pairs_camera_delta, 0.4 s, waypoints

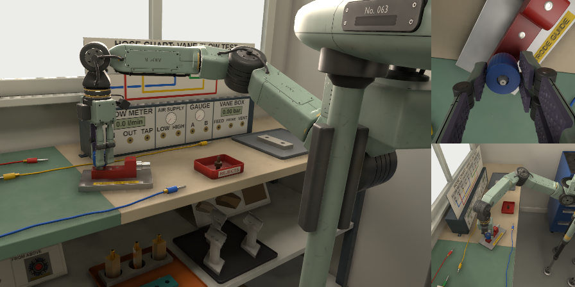R -295 30 905, -6 95 30, 70 25 -67, 36. Base. Camera 392, 5 -95 -30

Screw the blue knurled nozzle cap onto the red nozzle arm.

position x=+0 y=+1 z=+1 rotation rx=+2.8 ry=-49.2 rz=-15.4 grip=+13 | base forward=+0 left=+0 turn_left=+0.0
